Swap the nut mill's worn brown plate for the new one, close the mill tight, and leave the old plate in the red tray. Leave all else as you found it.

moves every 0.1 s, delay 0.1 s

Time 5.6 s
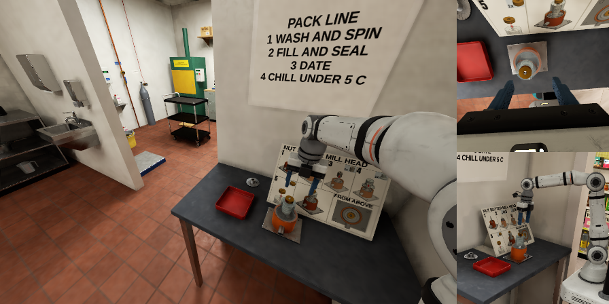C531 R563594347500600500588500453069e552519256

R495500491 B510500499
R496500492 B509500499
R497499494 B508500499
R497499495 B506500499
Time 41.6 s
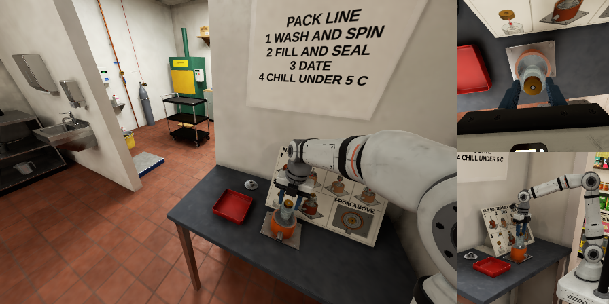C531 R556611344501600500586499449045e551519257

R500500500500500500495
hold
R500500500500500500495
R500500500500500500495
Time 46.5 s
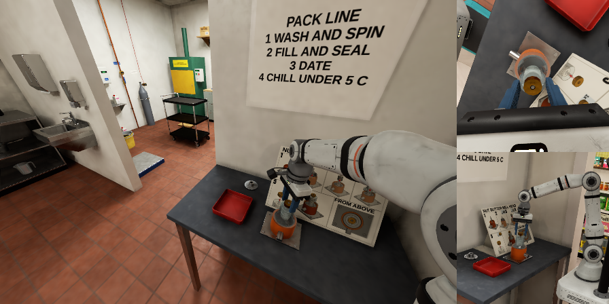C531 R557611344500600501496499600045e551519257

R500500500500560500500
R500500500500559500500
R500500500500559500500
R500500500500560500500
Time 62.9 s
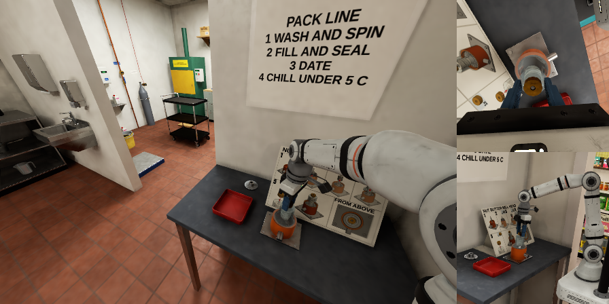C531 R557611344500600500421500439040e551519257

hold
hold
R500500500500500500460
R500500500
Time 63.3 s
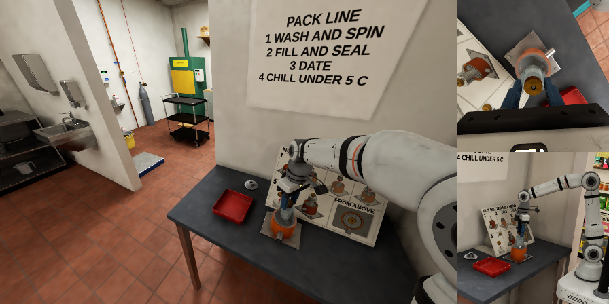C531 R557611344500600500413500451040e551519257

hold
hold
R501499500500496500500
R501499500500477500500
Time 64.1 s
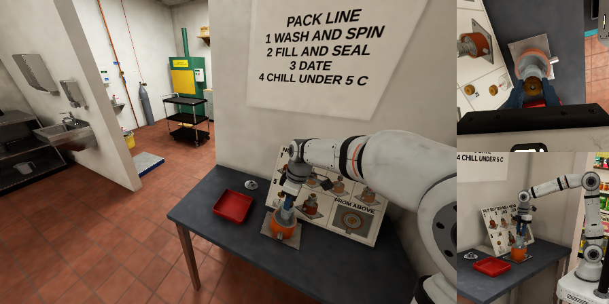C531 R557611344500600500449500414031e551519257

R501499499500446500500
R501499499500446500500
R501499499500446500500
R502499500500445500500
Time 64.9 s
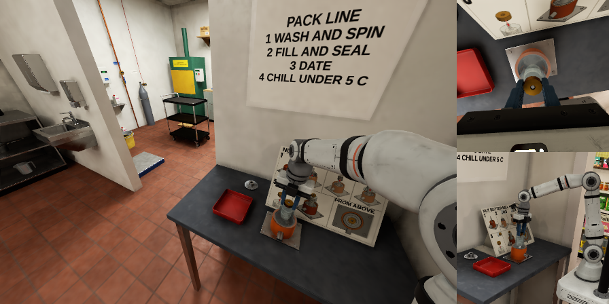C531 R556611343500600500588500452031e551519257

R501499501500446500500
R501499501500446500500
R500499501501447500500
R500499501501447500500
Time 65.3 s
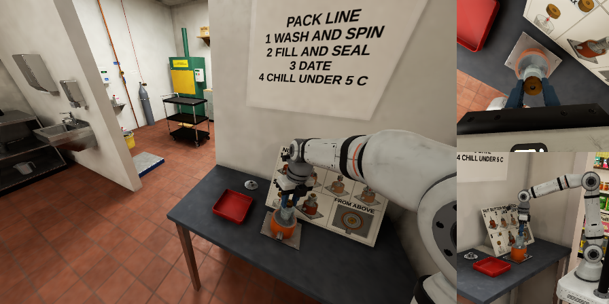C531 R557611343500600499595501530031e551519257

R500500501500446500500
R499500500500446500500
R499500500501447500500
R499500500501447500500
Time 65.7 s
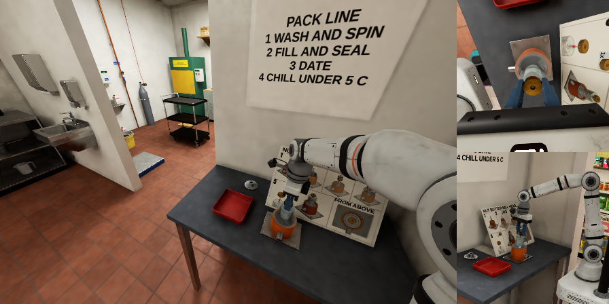C531 R557611343500600499544501590031e551519257

R499500500500447500500
R499500500500446500500
R499500500500446500500
R499499499500447500500
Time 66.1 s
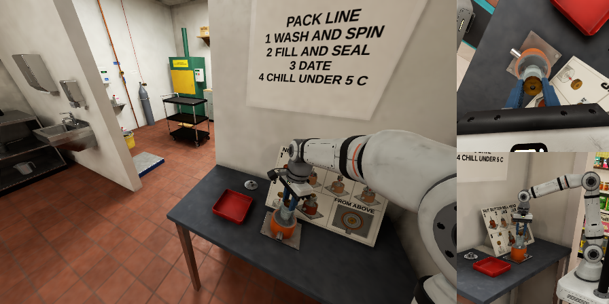C531 R557611344500600500466500594031e551519257

R499499499500449500500
R499499499500458501500
R500499499500469501500
R500499499500483500500
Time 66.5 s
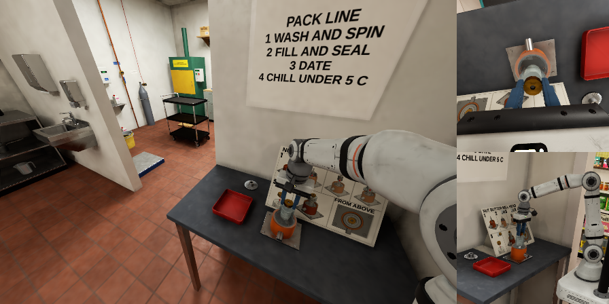C531 R557611344500600500412500548031e551519257

hold
hold
hold
hold
hold
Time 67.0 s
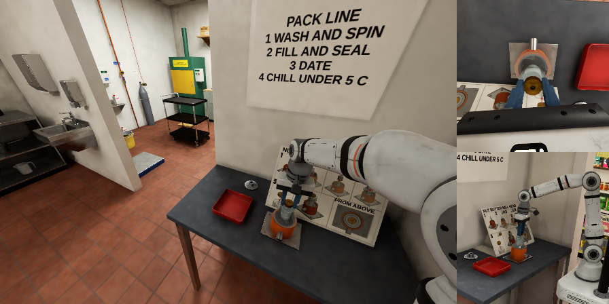C531 R557611344500600501406500534031e551519257

R500499499
R500498499
hold
R500498499
R501497499
R501496499
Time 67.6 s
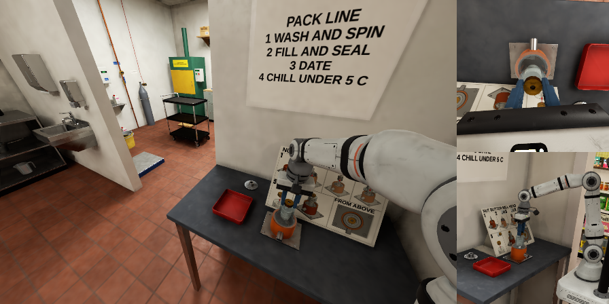C531 R557610344500600501406500534031e551519256

R500496499
R500496498
R500496498
R500495498
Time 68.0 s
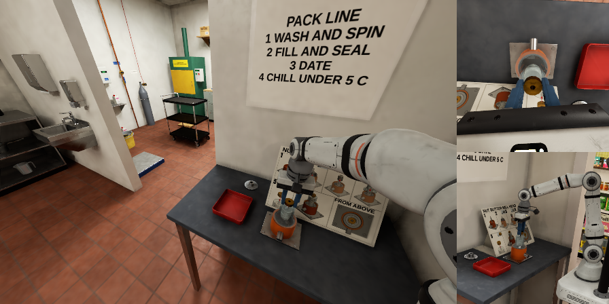C531 R557609344500600501406500534031e551519256

R500500499
hold
hold
hold
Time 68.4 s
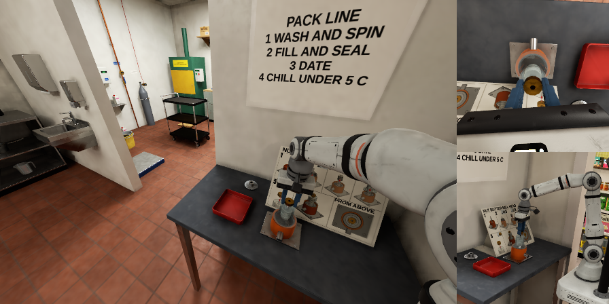C531 R557609344500600501406500534031e551519256

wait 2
R500499499499500500500
hold
R500497499499500500500
R500494499
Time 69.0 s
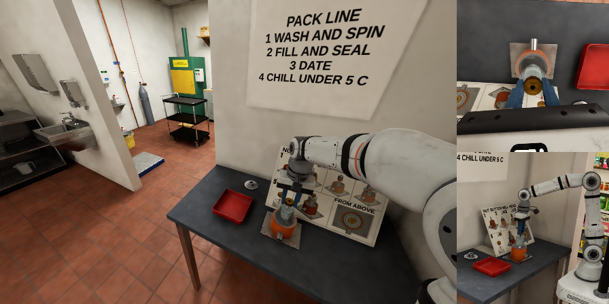C531 R557609344500600500406500534031e551519256

R500493499
R500494500
R500494500
R500494500
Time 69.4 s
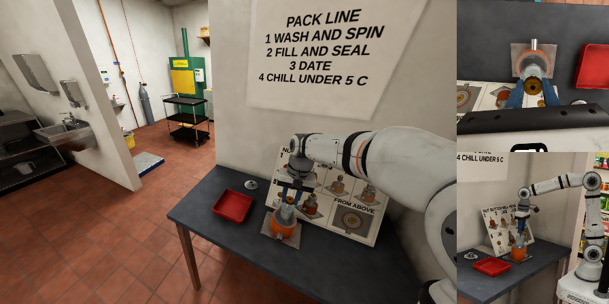C531 R557606344500600499406500534031e551519256

R500494500
R500494500
R501495501
R501496500
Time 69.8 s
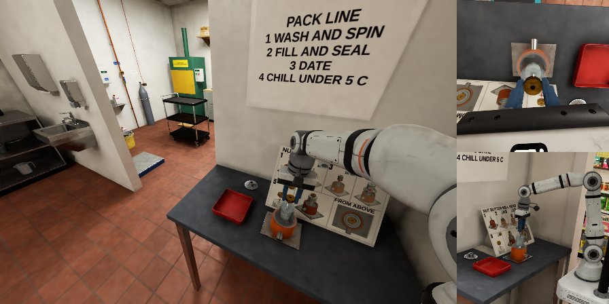C531 R557604344500600499406500534031e551519255

hold
hold
R501499497500503500500
R503499494500505500500
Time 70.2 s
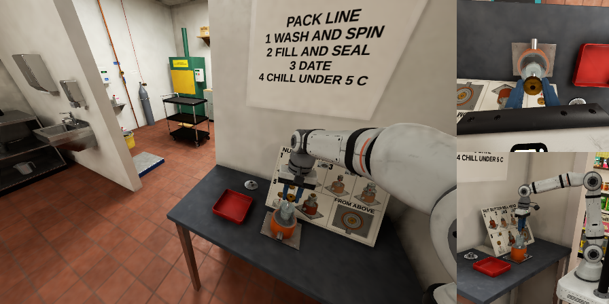C531 R557603344500600499406500535031e551519255

R506498492500508500500
R508498490500511500500
R509497487500514500500
R511496484500517500500
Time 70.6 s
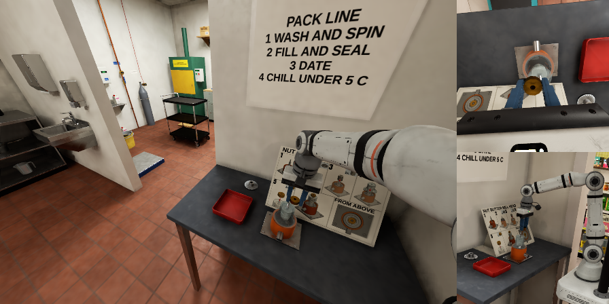C531 R560603340500600500412500548031e551518252

R512499483500517500500
R512504482500517500500
R512508481500517500500
R511510480500517499500
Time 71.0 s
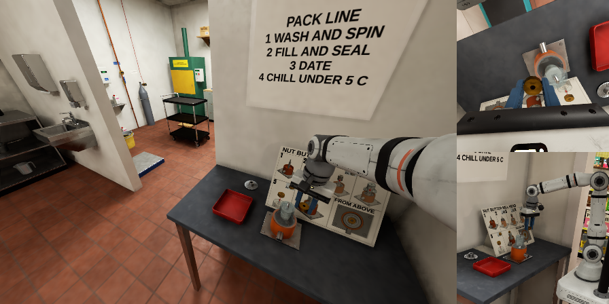C531 R565603332499600500427500569031e551517245

R511510480500517499500
R511510480500517500500
R512510479500518500500
R512510479500517500500
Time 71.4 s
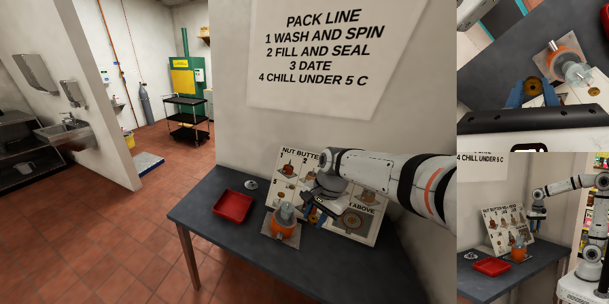C531 R570608323500600500447500585031e550517239

R511512480500517500500
R510514482499517500500
R508518486499517500500
R505522491500517499500
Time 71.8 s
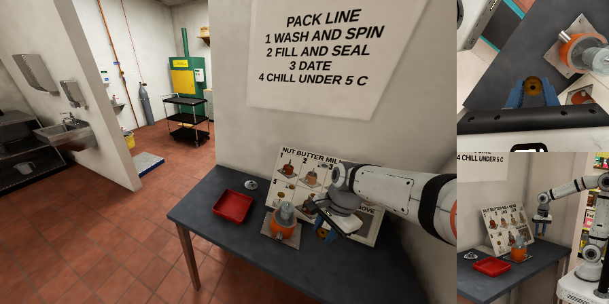C531 R575614315499600500471500596031e549517235

R503523493500517499500
R502523493500517500500
R502523494500517500500
R502522494500517500500
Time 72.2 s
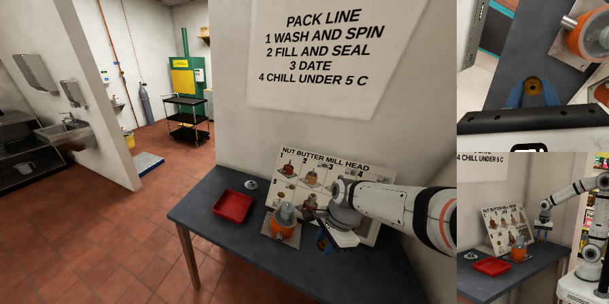C531 R576624312500600500497500600031e550517237

R503523494500517500500
R503524494500517500500
R502527497500515500500
R501529499500512500500
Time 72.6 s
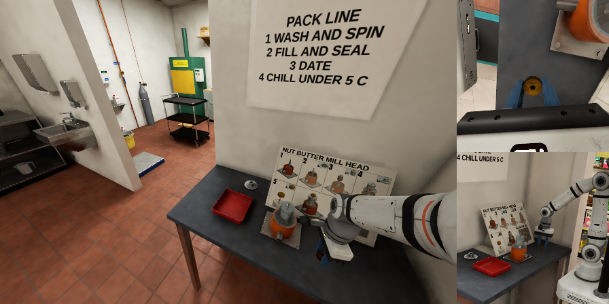C531 R577635309500600500522500597031e551517242

R500525500500508500500
R500517500500506500500
R500508500
hold
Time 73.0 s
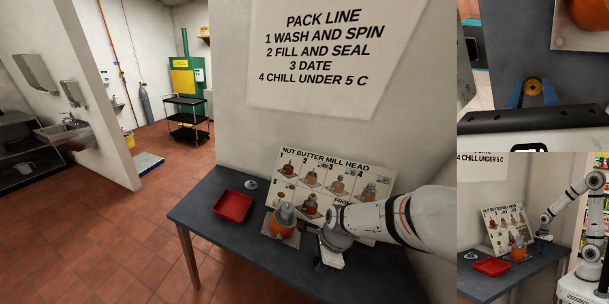C531 R577644309500600500534500594031e555518250

R500500500
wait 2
R500501500
R500503500
R500504500
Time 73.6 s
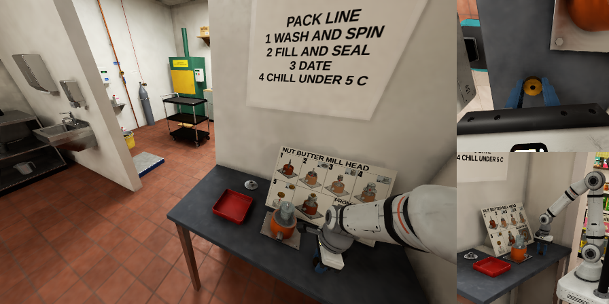C531 R577645309500600500534500594031e555518251

R500504500
R499503500
R499502500
R500502499
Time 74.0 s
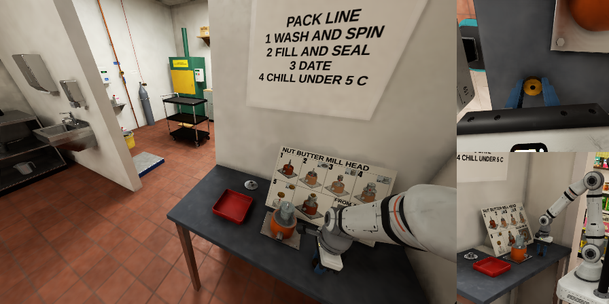C531 R577647309500600500534500594031e555518252

R500502499
R500502500
hold
R500500500
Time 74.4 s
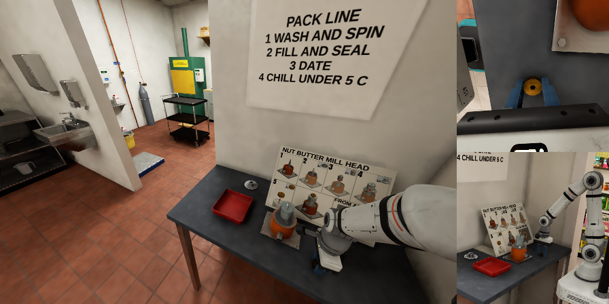C531 R577648309500600500534500594031e556519253

hold
hold
hold
hold
hold
R500500500500500500514
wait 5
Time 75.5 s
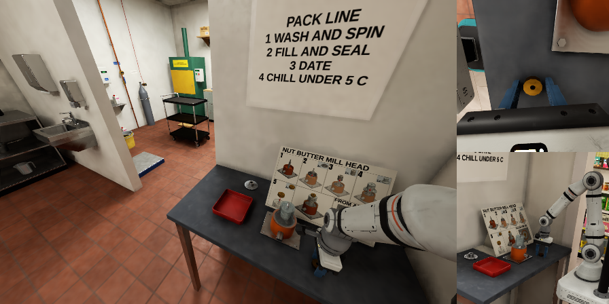C531 R577648309500600500534500594045e556518253

R500493501500502500500
R499486501500503500500
R499477500500504500500
R500472500500506500503
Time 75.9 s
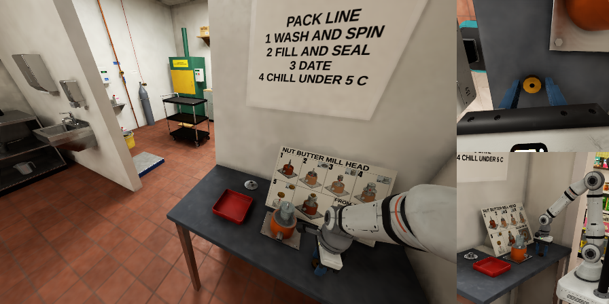C531 R577645309500600500536500593045e555518251

R499470502500511500500
R497471505500515500504
R496472507500516500500
R497472508500516500504
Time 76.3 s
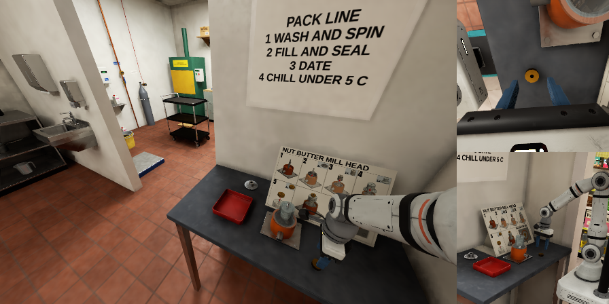C531 R576634310500600500547500588052e551517241

R497472507500517500500
R497472507500517500503
R496472508500517500500
R496473510500516500504
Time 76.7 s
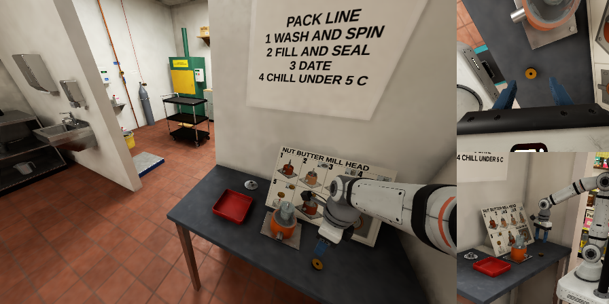C531 R575620314500600500570499571059e549517236

R494481513499516501500
R493488515499517501504
R491491517500517500500
R489490516501516500504
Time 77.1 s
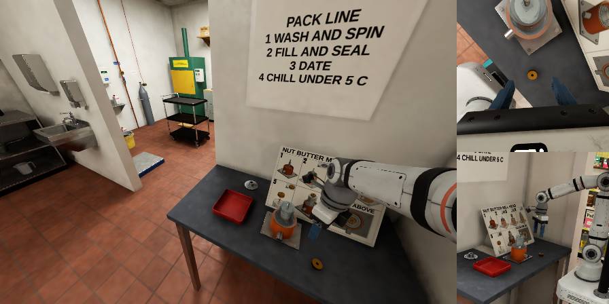C531 R572611319500600499586500552067e550517237

R489490515500516500500
R490490516500516500504
R491490516500517500500
R491490515500517500503
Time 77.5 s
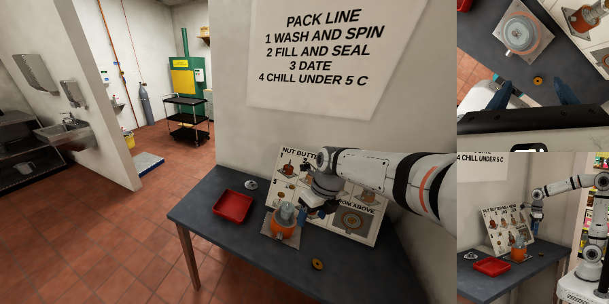C531 R567607326500600500596500529075e550517240

R492492515500516501500
R491494515500516501500
R491497515500517500500
R491500515501517500500
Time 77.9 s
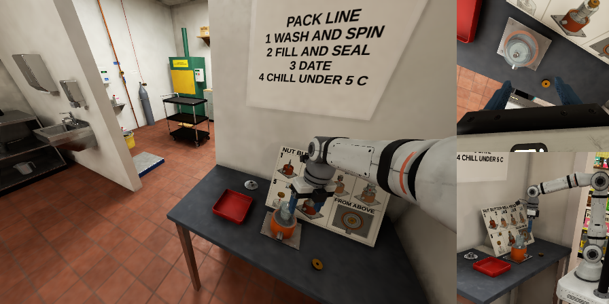C531 R564603333500600499600500504078e551517245

R491501515501516500500
R491502514500516500500
R491502514500516500500
R492502513500516500500
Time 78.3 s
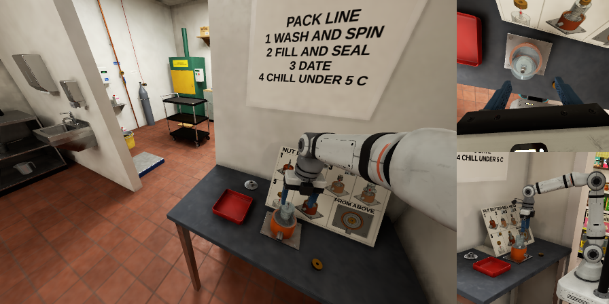C531 R559604339500600500598500479078e551518251

R495506510500514500500
R497513506500512500500
R499515502500510500500
R499513500501507500500
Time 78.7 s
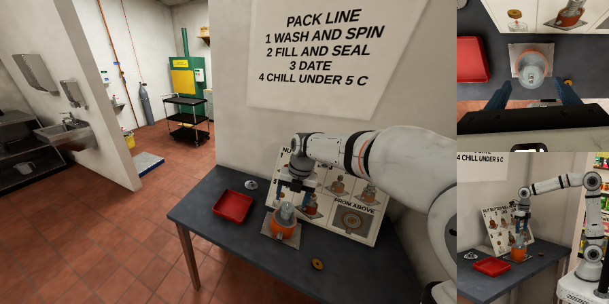C531 R557607344500600499591499458078e551519256

R500508500
hold
hold
hold
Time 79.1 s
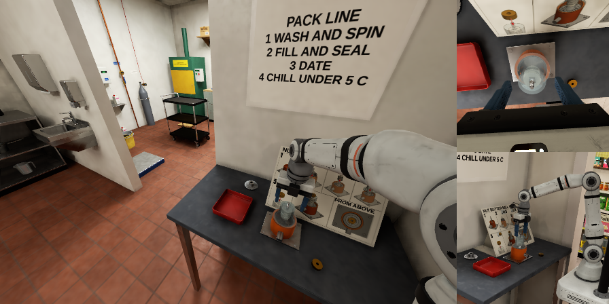C531 R557611344500600500588500453078e551519257

R499501500
R499503500499500501496
R499506499
R500509499500500500495
R499510499
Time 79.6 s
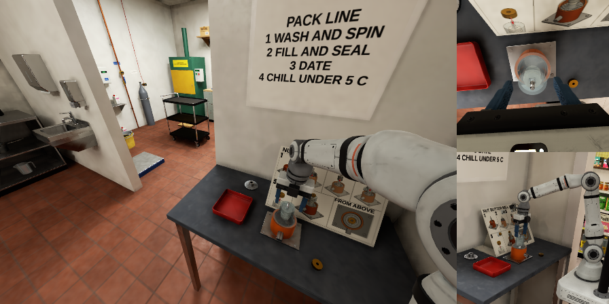C531 R557612344499600499588500453074e551519258

R498511499500500500497
R498511499
R499510499
R499507500
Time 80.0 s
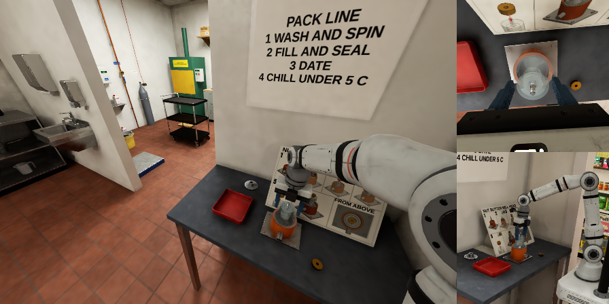C531 R556617343500600499588500453067e551520259

R499505500
R500502500500499500500
hold
R500500500
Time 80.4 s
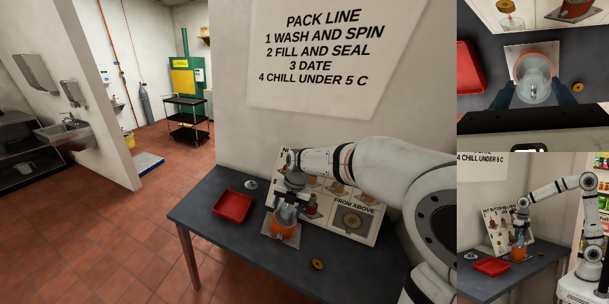C531 R556619343500600499588500453067e551520260

hold
R500500500500500500490
R501501501
R502502502500501500500
R502502502
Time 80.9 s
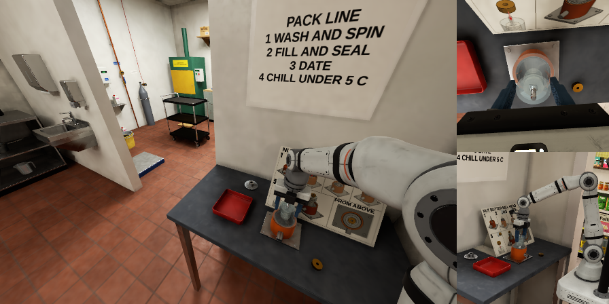C531 R556619343500600499589500454057e551520260

hold
hold
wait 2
R500500500501500500493
hold
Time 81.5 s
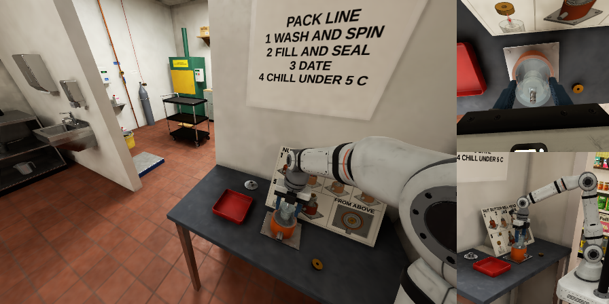C531 R556620344500600499588500453057e551520261

R500500499500500500500
R500500500499500500493
hold
R500500500500500500500
